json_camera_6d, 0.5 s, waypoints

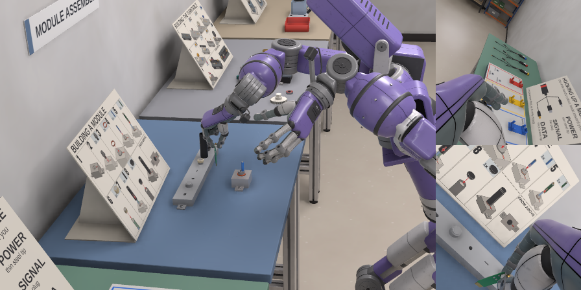R -6 -3 2111, 6 75 65, -98 -8 18, 0, tips 15 38 124, 16 56 125, 7 45 64, -10 42 56. L 89 -24 1535, -87 37 32, 1 -64 77, 96, tips 15 12 123, 21 -106 124, 4 -106 125, -13 -107 122. Base. Camera 988, -5 -91 -41
{"right": {"position": [-0.006, -0.003, 2.111], "rotation": [-0.185, 0.653, -0.735, -0.981, -0.076, 0.180], "gripper": 0.000, "thumb": [0.015, 0.038, 0.124], "index": [0.016, 0.056, 0.125], "middle": [0.007, 0.045, 0.064], "ring": [-0.010, 0.042, 0.056]}, "left": {"position": [0.089, -0.024, 1.535], "rotation": [-0.489, -0.672, -0.556, 0.005, -0.640, 0.769], "gripper": 0.096, "thumb": [0.015, 0.012, 0.123], "index": [0.021, -0.106, 0.124], "middle": [0.004, -0.106, 0.125], "ring": [-0.013, -0.107, 0.122]}, "base": [0.000, 0.000, 0.000]}

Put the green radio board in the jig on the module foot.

{"right": {"position": [0.061, 0.005, 2.087], "rotation": [-0.190, 0.656, -0.730, -0.981, -0.099, 0.166], "gripper": 0.000, "thumb": [0.017, 0.049, 0.121], "index": [0.018, 0.046, 0.122], "middle": [0.007, 0.045, 0.063], "ring": [-0.010, 0.042, 0.056]}, "left": {"position": [0.089, -0.024, 1.535], "rotation": [-0.489, -0.672, -0.556, 0.004, -0.640, 0.769], "gripper": 0.096, "thumb": [0.015, 0.012, 0.123], "index": [0.021, -0.106, 0.124], "middle": [0.004, -0.106, 0.125], "ring": [-0.013, -0.107, 0.122]}, "base": [0.000, 0.000, 0.000]}
